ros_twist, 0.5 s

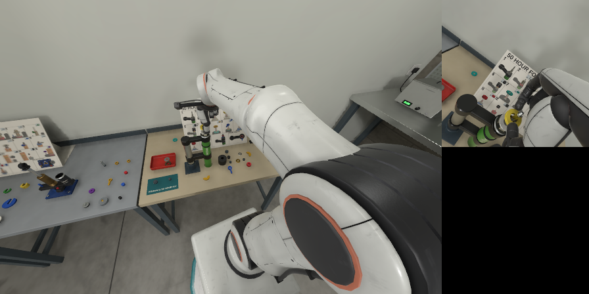R 550 -15 1063, 1 0 -100, 99 -14 1, 16, tips 25 40 154, 25 91 157, 9 64 89, -15 61 79, -31 60 72. Base. Head -23 48. Camera 14 126 1521, 62 -26 -74, -39 -92 0

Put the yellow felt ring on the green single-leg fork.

twist: {linear: {x: -0.001, y: 0.001, z: -0.006}, angular: {x: 0.00, y: 0.00, z: 0.00}}
gripper: {position: 0.001}
thumb: {thumb_x: 0.002, thumb_y: 0.001, thumb_z: 0.001}
index: {index_x: 0.000, index_y: 0.000, index_z: 0.000}
middle: {middle_x: 0.000, middle_y: 0.000, middle_z: 0.000}
ring: {ring_x: 0.000, ring_y: 0.000, ring_z: 0.000}
little: {little_x: 0.000, little_y: 0.000, little_z: 0.000}
cmd_vel: {linear: {x: 0.000, y: 0.000}, angular: {z: 0.000}}
head: {pan: 0.00, tilt: 0.00}
